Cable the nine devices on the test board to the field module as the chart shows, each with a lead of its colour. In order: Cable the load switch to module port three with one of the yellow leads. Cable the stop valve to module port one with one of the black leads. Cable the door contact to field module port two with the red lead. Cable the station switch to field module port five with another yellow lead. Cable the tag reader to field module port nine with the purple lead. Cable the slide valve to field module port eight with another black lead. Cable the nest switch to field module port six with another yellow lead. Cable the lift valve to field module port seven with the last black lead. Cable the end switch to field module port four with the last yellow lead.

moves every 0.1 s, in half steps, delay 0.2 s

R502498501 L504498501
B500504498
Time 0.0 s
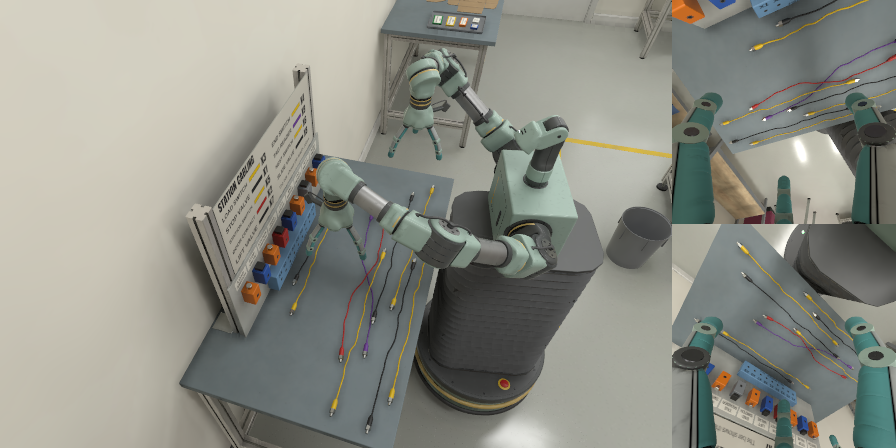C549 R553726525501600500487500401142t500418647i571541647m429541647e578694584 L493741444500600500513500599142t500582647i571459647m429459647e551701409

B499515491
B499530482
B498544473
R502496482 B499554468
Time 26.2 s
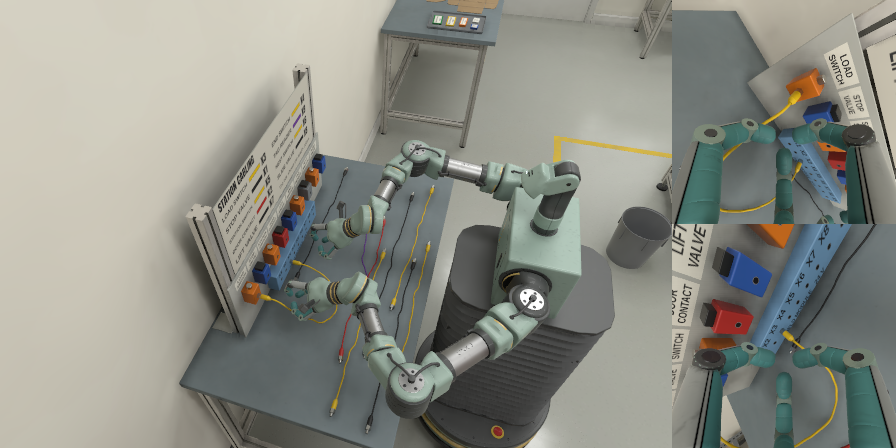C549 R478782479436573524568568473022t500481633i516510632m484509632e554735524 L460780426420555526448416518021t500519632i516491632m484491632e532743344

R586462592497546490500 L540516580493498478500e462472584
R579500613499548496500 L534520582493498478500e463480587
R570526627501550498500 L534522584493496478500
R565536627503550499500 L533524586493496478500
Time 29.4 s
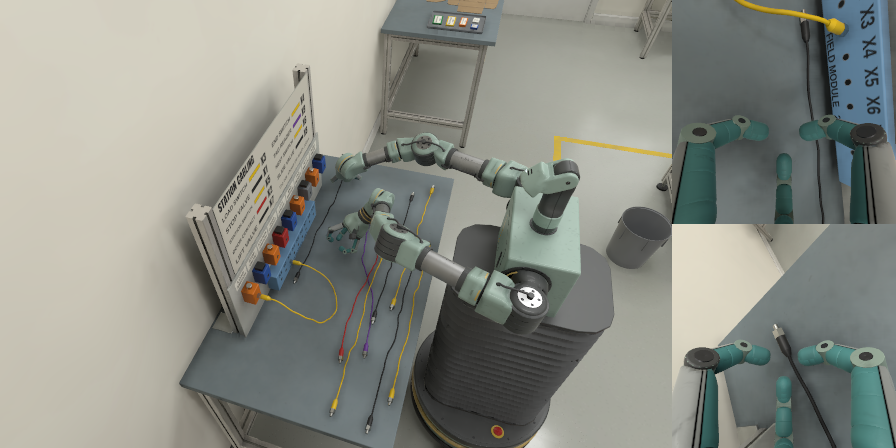C549 R498819601494573568506568427034t500475633i521513632m479512632e570755555 L488819506433573486428432487037t500527632i523487633m477487632e533748448

hold
hold
R503494492 L500498494
R501494492 L501498492
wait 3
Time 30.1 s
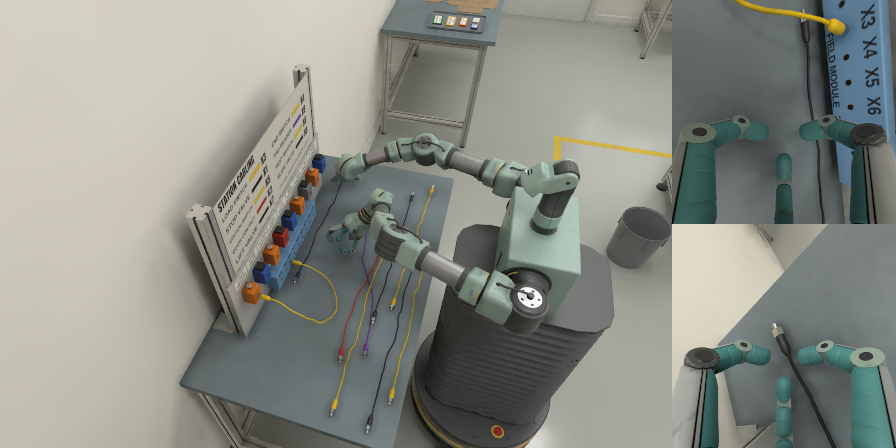C549 R498819600494573568506568427034t500475633i521513632m479512632e569755555 L488819505433573486428432487037t500527632i523487633m477487632e533749448

hold
R504498514
R504504531
R504514544
R505524544
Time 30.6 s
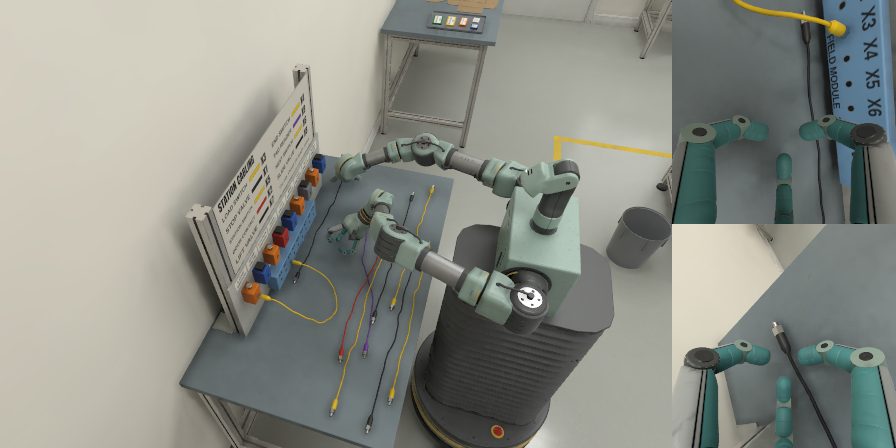C549 R497819600494573568506568427034t500475633i521513632m479512632e569755555 L487819505433573486428432487037t500527632i523487633m477487632e532748447

R506528532
R504522518
R502514505
hold
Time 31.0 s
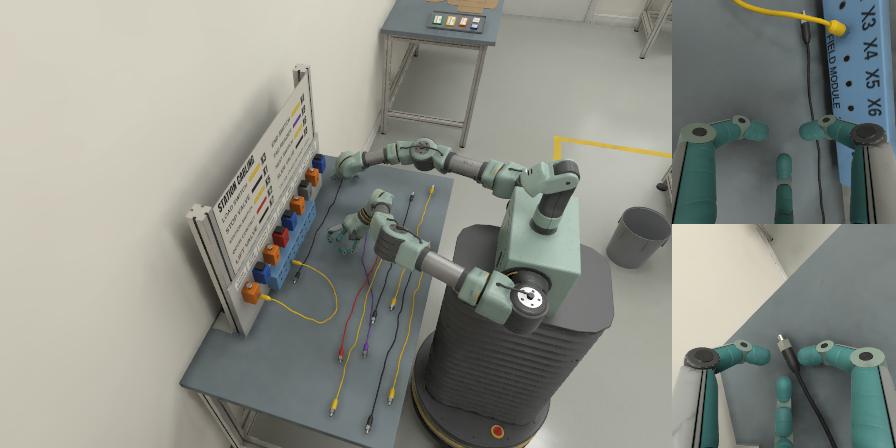C549 R497822607494573568506568427034t500475633i521513632m479512632e568759553 L487819505433573486428432487037t500527632i523487633m477487632e532748447

Ri500501501
R505504498t500506500i497499501m503499501
Ri496499501m504499501
Rm504499501
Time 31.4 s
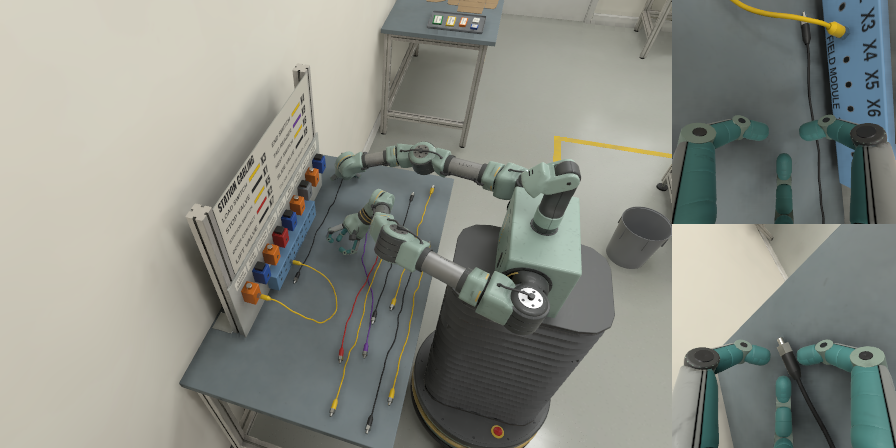C549 R497824608494573568506568427033t500475633i522511632m479511632e567761551 L488819505433573486428432487037t500527632i523487633m477487632e532749448

Rt500503500i495499500m505499500
Rt500503500i495499500m505499500
Rt500503500i495499500m505498500
Rt500504500i495499500m505499500
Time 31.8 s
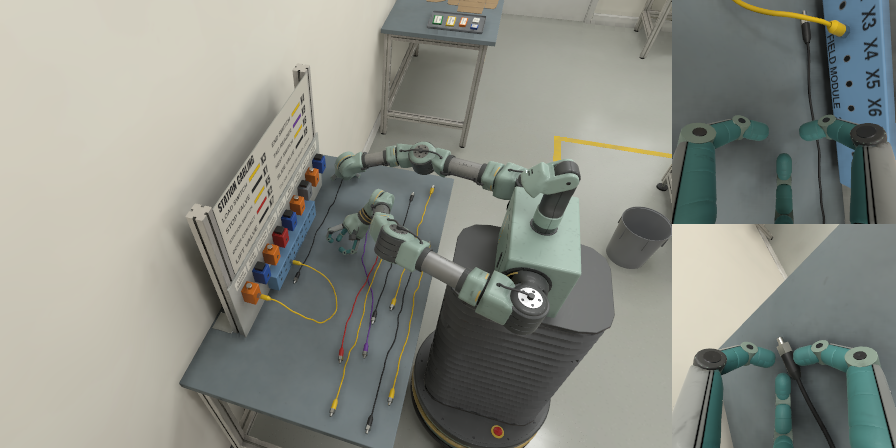C549 R497824608493574567506568427022t500482633i518508632m483508632e567761552 L488819505433573486428432487037t500527632i523487633m477487632e532749448

Rt500504500i499502500m500501500
Rt500504500
Rt500505500
Rt500505500m500501500
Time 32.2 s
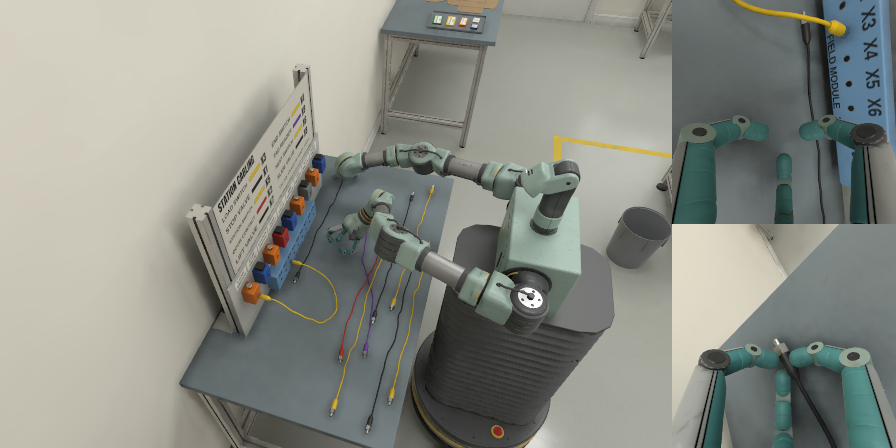C549 R497824608494573568506568427015t500486633i515507633m486507633e567761552 L488819505433573486428432487037t500527632i523487633m477487632e532749447

Rt500505500
Rt500501499i497500499m503499499
R506502496t500502497i495497497m505498497
hold
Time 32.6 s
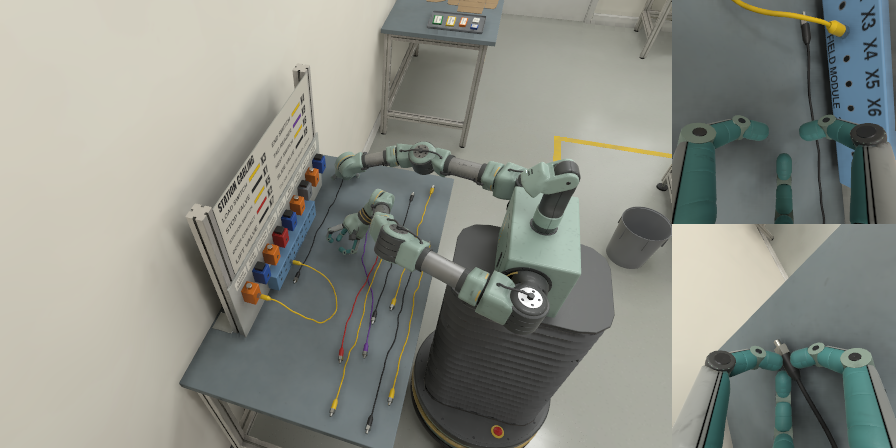C549 R497824609494573568506568427013t500490633i515508632m485508632e567761552 L488819505433573486428432487037t500527632i523487633m477487632e532748447

Rt500503498i494497497m506498497
Rt500503499i493497497
Rt500503499i492497496m507498497
Rt500503499i491497495m508497496
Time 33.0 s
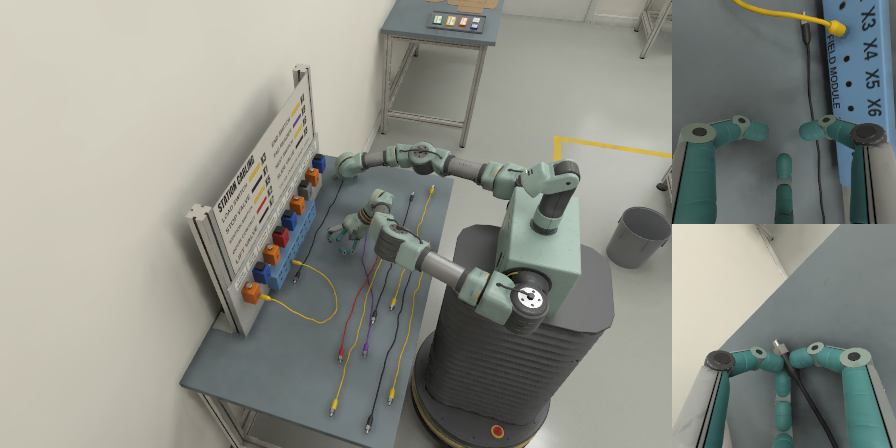C549 R497824609494573568506568427011t500491631i515507632m486507632e567761552 L488819505433573486428432487037t500527632i523487633m477487632e532749447

Rt500504499i490496494m509497495
hold
R510492495500502500500t500504498i489496492m510496493
R519476494
R534452493500504500500
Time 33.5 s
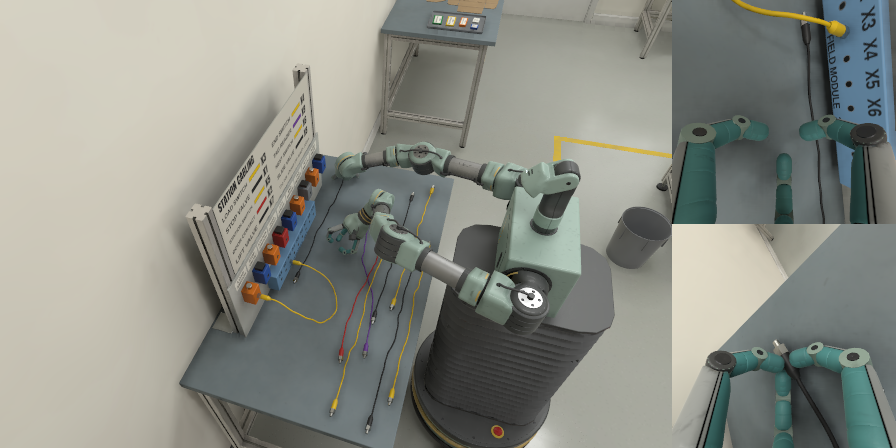C549 R497824609494573568506568427011t500491631i515507633m487507633e567761552 L488819505433573486428432487037t500527632i523487633m477487632e532749447

R549424492500506500500e543434558
R565410489500506500500t500502500
R582408484500508500500
R595424483500508500500
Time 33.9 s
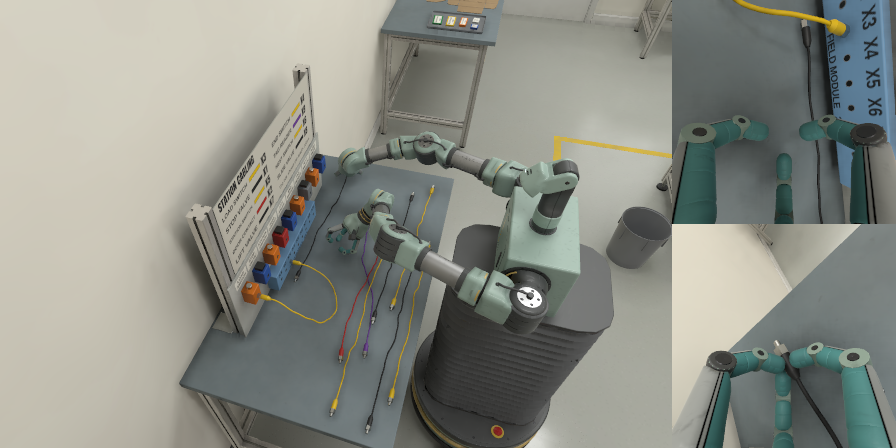C549 R502817608495573568505568427010t500492631i515507633m487507633e572756558 L487819505433573486428432487037t500527632i523487633m477487632e532748447

R607444481500508500500i488496492m511497493e582438561
R613464481501508498500
R617476480
R622482480499508497500
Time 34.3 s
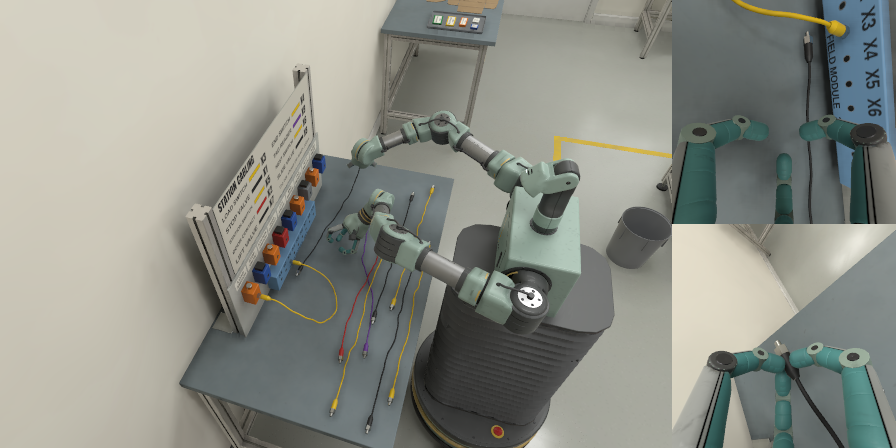C549 R517806606497573568502568427010t500492631i515507633m487507633e584743570 L488819505433573486428432487037t500527632i523487633m477487632e532748447

R624484478498508499500
R626488479498508499500
R626490481500508500500
R624492480501508498500e589506536
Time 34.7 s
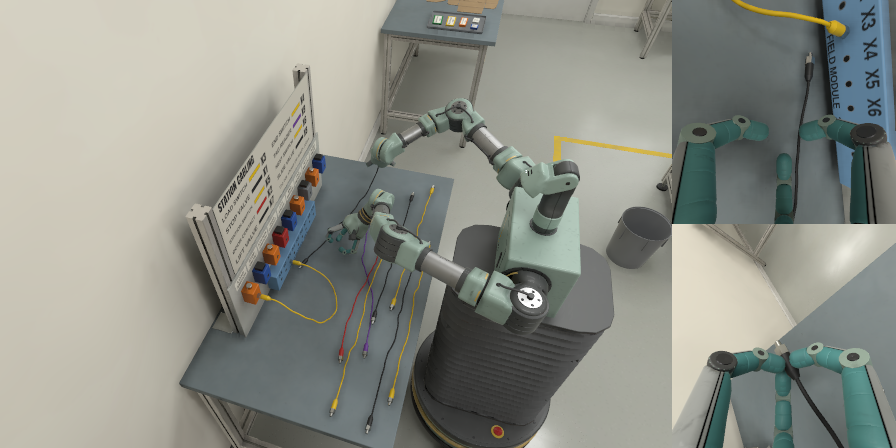C549 R536803603500573568499568427010t500492631i515507633m487507633e599737578 L488819505433573486428432487037t500527632i523487633m477487632e532749447

R622494480501508498500t500501500i488496491m512498492e587510531
R620492479499508497500e586512526
R620492479501508498500e587516523
R618490478501508498500t500501501e592524522
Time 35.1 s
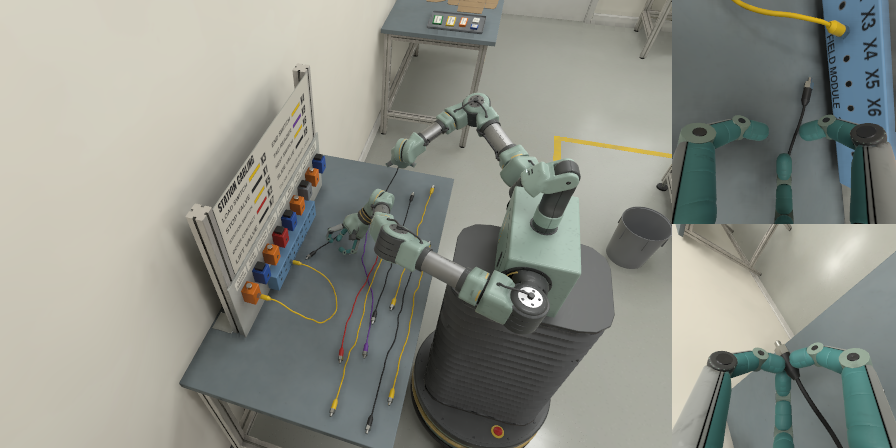C549 R555802600502573568497568427010t500492631i515507633m487507632e614736584 L488819505433573486428432487037t500527632i523487633m477487632e532748447

R616488478500508500500
R607488481500508500500
R593492482500508500500
R573494486
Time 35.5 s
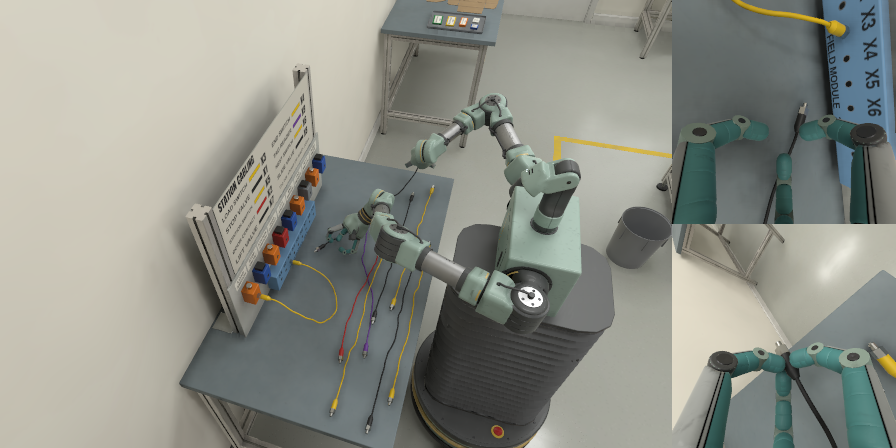C549 R576801597505573568493568427010t500492632i515507633m487507632e634740589 L488819505433573486428432487037t500527632i523487633m477487632e532748447

R553494489501506498500
R527498489 L499496515
R503508484i487496491 L497496545
R491512482 L498496559502502501500
